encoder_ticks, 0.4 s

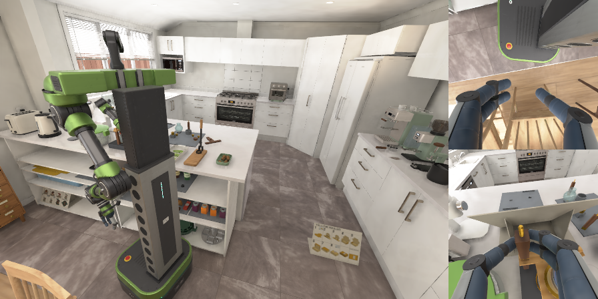R joints -3 39 85 -33 -69 144, 756 -359 1190, 17 -80 -57, -98 -21 2, 13, tips 0 -16 144, 12 14 146, -12 14 146. L joints -5 -51 116 3 -105 5, 37 219 761, 0 0 -100, -100 0 0, 40, tips 0 29 145, 12 -28 146, -12 -28 146. Torso joints 688. Base. Camera -915 584 1675, 44 -78 -44, -86 -51 4
2018,2486,3018,1667,1265,3689,13,0,-16,144,12,14,146,-12,14,146,1996,1469,3365,2082,855,2100,40,0,29,145,12,-28,146,-12,-28,146,688,0,0,2048

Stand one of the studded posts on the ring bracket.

2017,2484,3015,1665,1269,3692,0,0,9,132,12,-12,133,-12,-9,134,1995,1469,3365,2082,855,2100,40,0,29,145,12,-27,147,-12,-27,147,688,0,0,2048
